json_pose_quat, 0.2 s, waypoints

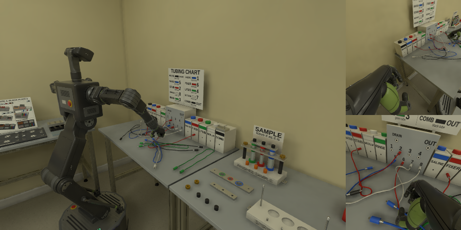R 348 -399 891, 11 43 -90, 97 -26 0, 17, tips 17 25 106, 17 69 107, 7 44 74, -10 41 66, -21 39 60. L 423 376 1069, -25 -36 -90, -82 57 0, 17, tips 17 -25 106, 17 -70 108, 6 -43 74, -10 -41 66, -21 -39 60. Base. Camera -628 -1280 1445, 77 57 -28, 59 -81 -1
{"right": {"position": [0.348, -0.399, 0.891], "rotation": [0.138, -0.773, -0.593, -0.180], "gripper": 0.017, "thumb": [0.017, 0.025, 0.106], "index": [0.017, 0.069, 0.107], "middle": [0.007, 0.044, 0.074], "ring": [-0.010, 0.041, 0.066], "little": [-0.021, 0.039, 0.060]}, "left": {"position": [0.423, 0.376, 1.069], "rotation": [0.199, 0.450, -0.865, 0.105], "gripper": 0.017, "thumb": [0.017, -0.025, 0.106], "index": [0.017, -0.070, 0.108], "middle": [0.006, -0.043, 0.074], "ring": [-0.010, -0.041, 0.066], "little": [-0.021, -0.039, 0.060]}, "base": [0.000, 0.000, 0.000]}

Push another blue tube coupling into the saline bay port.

{"right": {"position": [0.349, -0.386, 0.879], "rotation": [0.161, -0.800, -0.555, -0.164], "gripper": 0.011, "thumb": [0.017, 0.029, 0.105], "index": [0.017, 0.065, 0.106], "little": [-0.021, 0.039, 0.059]}, "left": {"thumb": [0.017, -0.024, 0.107]}}
